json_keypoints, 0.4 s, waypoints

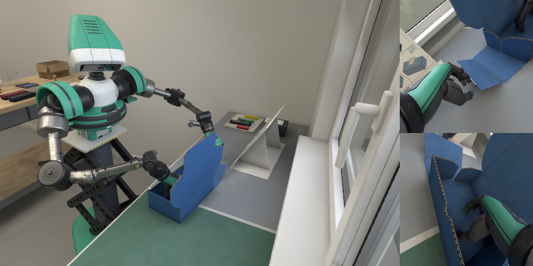R 557 -102 17, 1 -1 -100, 75 66 0, 54, tips 15 12 125, 24 81 125, 6 81 125, -10 40 66, -21 39 59. L 557 206 38, 0 -17 -99, -94 33 -5, 21, tips 15 -29 124, 23 -64 125, 6 -65 125, -10 -40 66, -21 -39 59. Base. Camera 1005 -782 710, -42 80 -44, 88 48 3
{"right": {"points": [556.1, -101.2, 137.3, 529.0, -126.7, 17.2, 585.0, -77.6, 17.3], "thumb": [14.6, 11.6, 124.6], "index": [23.6, 81.5, 125.2], "middle": [6.5, 80.6, 125.2], "ring": [-9.8, 40.2, 65.8], "little": [-21.2, 39.3, 59.3]}, "left": {"points": [557.6, 226.2, 156.8, 538.2, 212.9, 37.4, 576.5, 199.6, 39.5], "thumb": [15.0, -28.9, 124.0], "index": [23.3, -64.3, 124.9], "middle": [6.1, -64.6, 125.0], "ring": [-10.0, -39.8, 66.3], "little": [-21.1, -38.7, 59.5]}, "base": [0.0, 0.0, 0.000]}

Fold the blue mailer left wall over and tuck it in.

{"right": {"points": [555.3, -102.8, 117.1, 533.6, -122.5, -2.9, 577.6, -84.0, -2.9], "thumb": [15.6, 20.6, 123.6], "index": [23.6, 77.5, 125.2], "middle": [6.5, 76.7, 124.2], "ring": [-9.9, 40.2, 62.8], "little": [-21.2, 39.3, 57.3]}, "left": {"points": [560.9, 201.3, 166.5, 539.5, 184.0, 47.9, 577.4, 169.2, 50.3], "thumb": [15.1, -28.8, 124.0], "index": [24.3, -64.2, 125.9], "middle": [6.0, -64.8, 125.1], "ring": [-10.1, -39.7, 66.3], "little": [-20.4, -39.2, 59.9]}}
